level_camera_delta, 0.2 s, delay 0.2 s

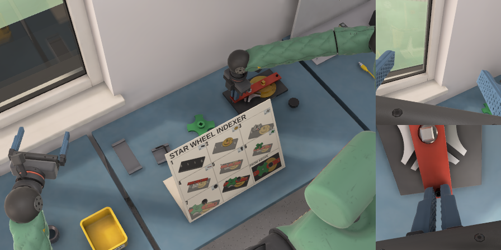R 169 1589 1165, -1 100 1, 58 1 -81, 8. L -395 1110 689, 6 7 100, 99 10 -7, 110. Base. Camera 1647, -1 84 54, 100 1 0

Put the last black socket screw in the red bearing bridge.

R500500500500543500515 L500500500500500500500 B500500500
